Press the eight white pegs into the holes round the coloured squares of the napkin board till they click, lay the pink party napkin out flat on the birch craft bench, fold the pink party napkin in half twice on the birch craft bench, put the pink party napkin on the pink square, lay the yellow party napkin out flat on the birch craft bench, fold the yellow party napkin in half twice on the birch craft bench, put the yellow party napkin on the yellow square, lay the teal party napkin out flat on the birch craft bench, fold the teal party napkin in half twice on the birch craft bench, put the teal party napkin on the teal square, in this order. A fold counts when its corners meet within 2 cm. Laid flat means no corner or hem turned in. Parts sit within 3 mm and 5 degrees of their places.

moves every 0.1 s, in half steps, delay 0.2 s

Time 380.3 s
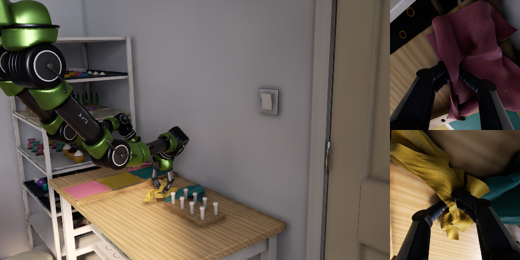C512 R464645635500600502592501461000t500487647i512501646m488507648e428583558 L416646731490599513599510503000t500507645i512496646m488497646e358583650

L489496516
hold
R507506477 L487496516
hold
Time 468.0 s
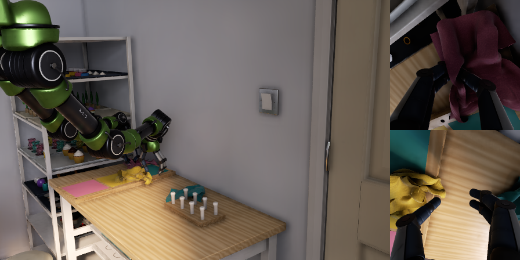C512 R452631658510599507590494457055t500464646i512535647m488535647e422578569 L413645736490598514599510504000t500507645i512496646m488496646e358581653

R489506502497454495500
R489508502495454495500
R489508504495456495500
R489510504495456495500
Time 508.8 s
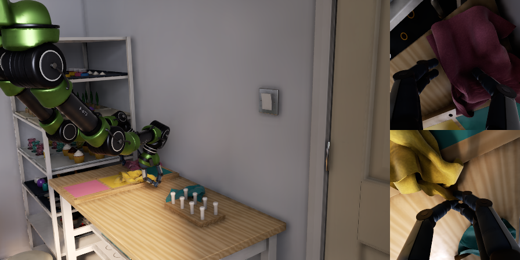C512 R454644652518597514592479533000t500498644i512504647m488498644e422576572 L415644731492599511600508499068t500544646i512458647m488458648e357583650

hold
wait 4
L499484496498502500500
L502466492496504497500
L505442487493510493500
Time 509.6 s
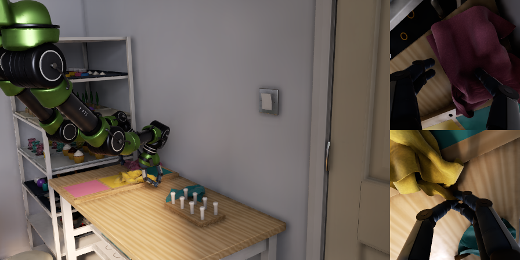C512 R454644652518597514592479533000t500498644i512504647m488498644e422576572 L415644731492599511600508499075t500547645i512455646m488455647e357583650

L510424482492514490500
L520420469492516490500
L533426456492516490500
L544440441494516491500
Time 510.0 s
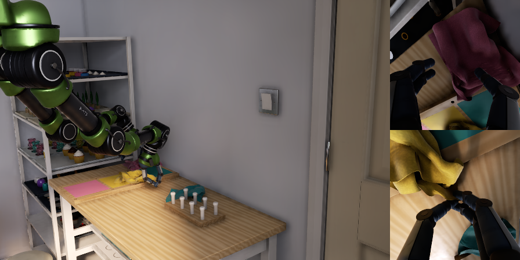C512 R454644652518597514592479533000t500498644i512504647m488498644e422576572 L416634729496600508600504493075t500547645i512454646m488454647e357583651

L550452430494516491500
L556468425493514493500
L562484425491512492500
L565498427492512490500
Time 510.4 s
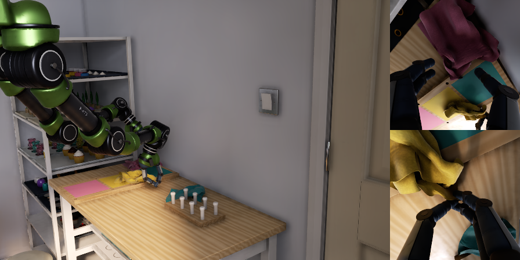C512 R454644652518597514592479533000t500498644i512504647m488498644e422576572 L424625720502600505599498484075t500547645i512454646m488454647e358583649

L567510430492510490500
L567520432492508490500
L567524432492508490500
L559524438492508490500
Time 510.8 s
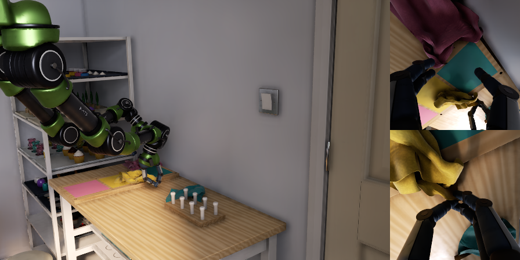C512 R454644652518597514592479533000t500498644i512504647m488498644e422576572 L435625708507600500597493478075t500547645i512454646m488454647e361585645

L547518450493506493500
L531512465495504495500
L516506479
hold
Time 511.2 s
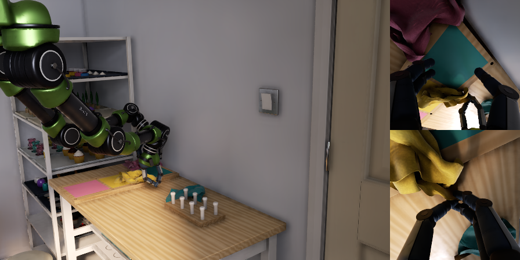C512 R454644651518597514592479533000t500498644i512504647m488498644e422576572 L445629699512599495596487475075t500547645i512454646m488454647e364585642

hold
hold
L498498498
hold
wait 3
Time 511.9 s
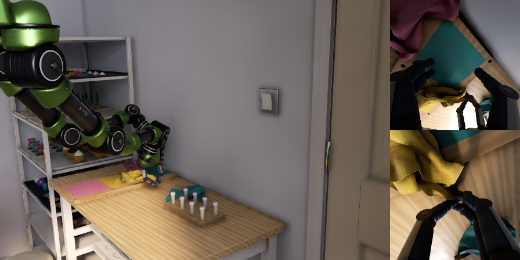C512 R454644652518597514592479533000t500498644i512504647m488498644e422576572 L446630697513599494596486474075t500547645i512454646m488454647e364585641

hold
hold
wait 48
R498498498502508502500 L501500494502500500500t500506500i500494500m500494500
R498496500505516503500 L504502493502500502500t500514500i500486500m500486500
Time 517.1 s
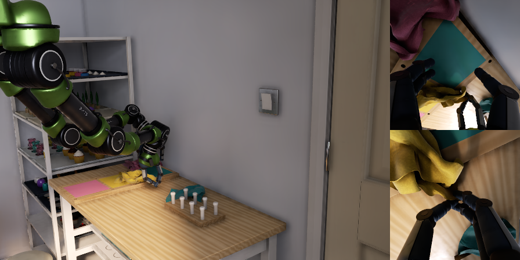C512 R454644652518597514592479533000t500498644i512504647m488498644e422576572 L446630697513599494596486474075t500547645i512454646m488454647e364585641

R498494502509526506500 L504504489503500505500t500522500i500479500m500479500
R497492504511532508500 L507506487503500507500t500517500i500483500m500483500
R497490505513536509500 L507506485503500507500
R496488507513538509500 L505508485503500507500
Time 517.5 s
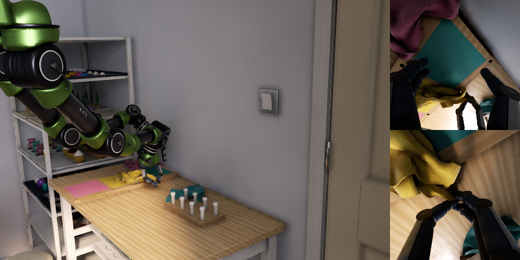C512 R453644652517597515595480523000t500498644i512504647m488498644e422577571 L447630696511599495596488474107t500563646i512439647m488439647e365585640

R496490507512538511500 L505508485505500507500
R496490507512538511500 L503508484i500499500
R497490505514538511500 L503508486505500507500
R496490507515538509500 L505508487
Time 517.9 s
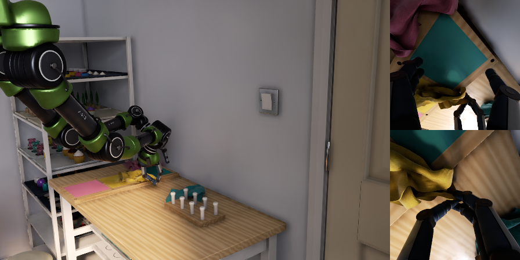C512 R453642654515597518599485500000t500498644i512505647m488498644e422580567 L448632694507600497596492474119t500569646i512433647m488433647e366585639

R498490508515538509500 L505508487503500507500
R498492508513536509500 L504508489503500507500
R496490507513536509500 L504508491505500507500
R496492507512536511500 L504506491
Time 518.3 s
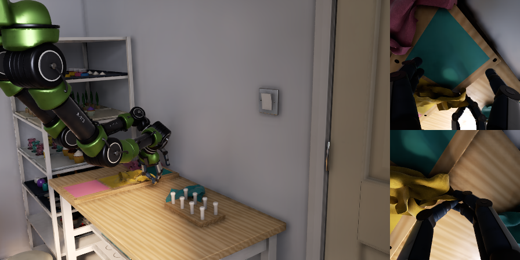C512 R453641655514597522597491478000t500498644i512505647m488498644e421583563 L449634692503600498596496474120t500569646i512432647m488433647e367585638

R497490505512538513500 L504506491503500505500
R497490505511536516500 L502506490
R497490505511536518500 L502506492
R498492508511536518500 L501506494
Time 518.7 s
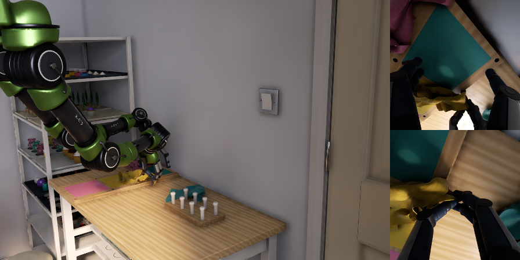C512 R452640657513596525590499457000t500498644i512505647m488498644e419586560 L449635691500600500596500474120t500569646i512432647m488433647e368585637

R498492508511536518500 L501508494
R498492508511534518500 L501508496
R499490506511534518500 L501506496
R497492505509534518500 L501506496
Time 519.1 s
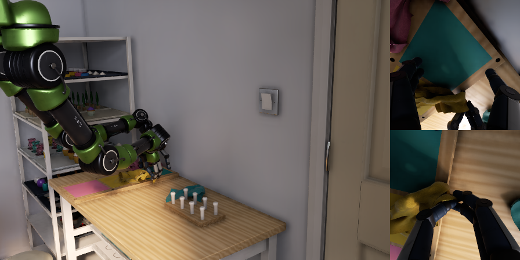C512 R452639659508596528579511440000t500498644i512505647m488498644e419588557 L450637690500600500596500474120t500569646i512432647m488433647e368585637

R497494505509536518500 L501506496
R497494505510536520500 L499506496
R499492506510536520500 L499506496
R499492506511534518500 L498506498
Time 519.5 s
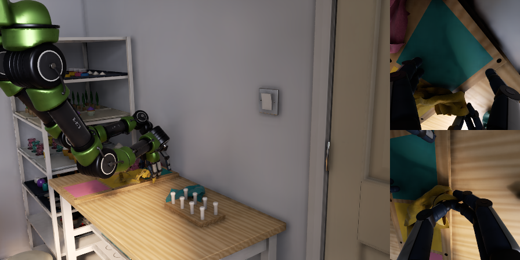C512 R451638660503595532563523426000t500498644i512505647m488498644e418590554 L450638690500600500596500474120t500569646i512432647m488432647e368585637

R497492505507528516500 L500506498
R497492504506522511500 L500504498
R498494502505514507500
hold
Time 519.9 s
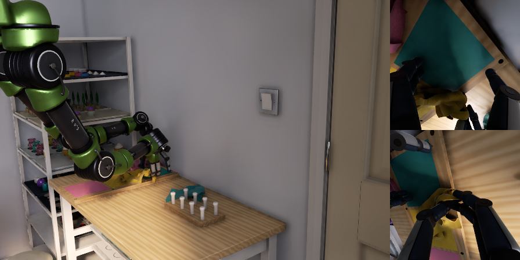C512 R451637661500593536546532417000t500498644i512505647m488497644e416591552 L450639690500600500596500474120t500569646i512432647m488432647e368585637

hold
hold
hold
hold
R500500500
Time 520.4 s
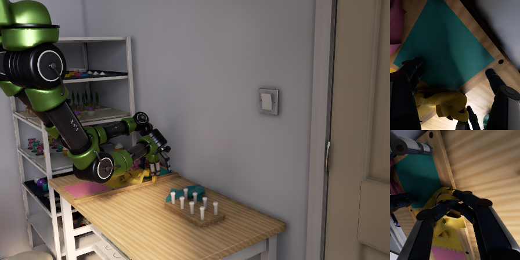C512 R451636662499593538541535416000t500498644i512505648m488497644e415592551 L450640690500600500596500474120t500569646i512432647m488432647e368585637

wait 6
L498500498
L498504498
L498510498
L498514498
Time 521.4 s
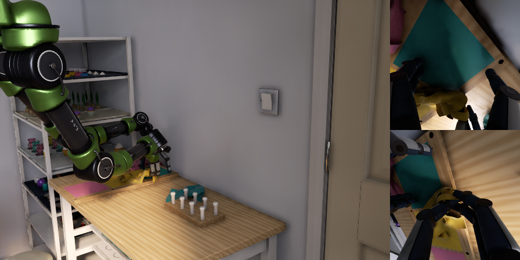C512 R451636662499593538541535416000t500498644i512505648m488497644e416592551 L450640690500600500596500474120t500569646i512432647m488433647e368585637

L498516498
L500516498
L498516498
L498522498i500501500
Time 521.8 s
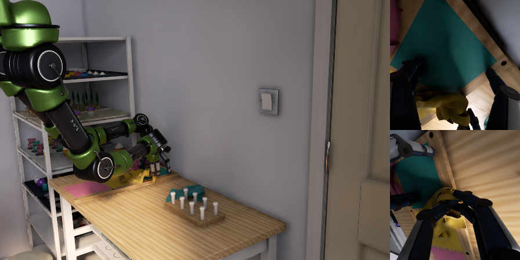C512 R451636662499593538541535416000t500498644i512505648m488497644e416592551 L450642690500600500596500474120t500569646i512432647m488432647e368585637

L498528498
L496532497
L496534499t500501500i500503501
L496536499i500504501m500503501
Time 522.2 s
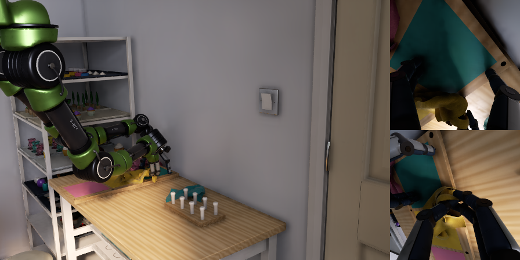C512 R451636662499593538541535416000t500498644i512505648m488497644e416592551 L450642690500600501597500474121t500569646i512430646m488430646e369585637

Lm500504502
Li500506502m500505502
L494538499m500506502
Li500507502m500507502
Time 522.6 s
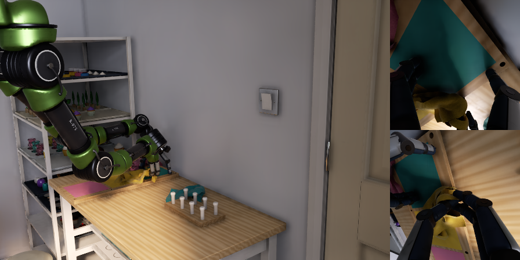C512 R451636661499593538541535416000t500498644i512505648m488497644e416592551 L451642690500600501597500474124t500569645i512429645m488429645e369584637

Li500508503m500508503
Li500509503
Lm500508503
Lt500499500i500509503m500509503
Li500510503
Lt500499501m500510504
Li500511503m500511504
Lt500498501
Lt500498501i500512504m500512504
hold
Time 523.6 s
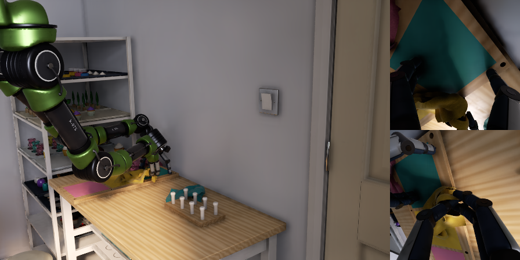C512 R451636661499593538541535416000t500498644i512505647m488497644e416592551 L450642690500600501597501474123t500570645i512430646m488430646e369584637

Lm500512504
Lt500497501i500512503m500513503
Li500513503
hold
Lt500496502m500514504
Lt500495502i500513503
Lm500514504
Li500514503m500515504
Lt500494503
Li500514504
R499500506 Li500514504m500516504
R496500509 Lt500493502
R496498511 Lt500496502i500510503m500511503
R495498513 Lt500493502i500508502m500509502
